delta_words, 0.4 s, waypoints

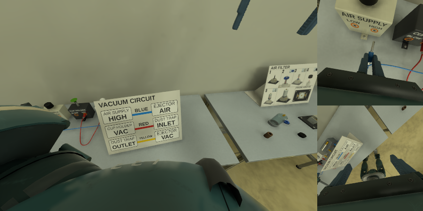R 234 41 278, 0 100 0, 92 0 -40, 110. L -648 538 357, -5 91 42, 99 0 11, 13. Base. Head 24 46. Camera 603, 0 72 70, 100 0 0

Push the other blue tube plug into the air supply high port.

R right 0 L left 4 down 5 away 13 tipnear 5 tipright 1 close 12 E500499
